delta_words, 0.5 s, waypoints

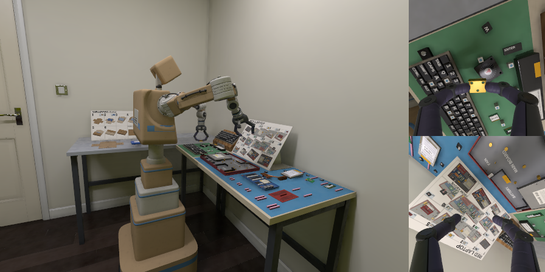R 267 189 1136, 48 77 42, -86 32 40, 59, tips 0 -38 146, 0 38 147. L -18 352 1590, 1 100 1, 99 -1 14, 24, tips 0 22 130, 0 -19 131. Base. Camera 400, 1 19 98, 100 -4 0

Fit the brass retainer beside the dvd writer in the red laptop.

R near 1 open 1t500499500i500500500 L right 48 near 174 tipnear 1 ccw 5 tipright 1 close 15t500496498i500506498 B500500500
